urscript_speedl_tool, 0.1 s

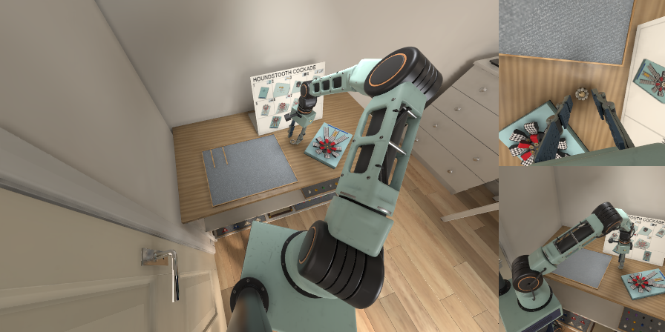R 241 680 589, -1 100 0, -61 0 79, 47. Base. Camera 731, 0 86 52, 100 0 0

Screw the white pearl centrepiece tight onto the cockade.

speedl(in_tool([0.001, 0.002, 0.020, 0.05, -0.05, 0.09]), a=5)
rq_move(168)
set_base([0.000, 0.000, 0.00])
